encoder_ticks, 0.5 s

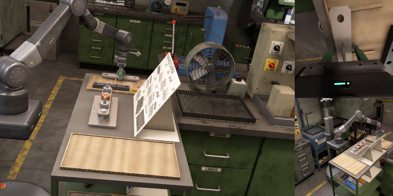R joints -48 56 56 0 68 50, 541 434 31, 0 0 -100, -3 -100 0, 68. Torso joints 480. Base. Camera 540 -1416 737, 9 91 -41, 99 -3 13
1505,2684,2688,2048,2820,2612,68,480,0,0,2048

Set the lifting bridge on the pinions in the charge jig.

1505,2686,2688,2048,2819,2611,41,480,0,0,2048
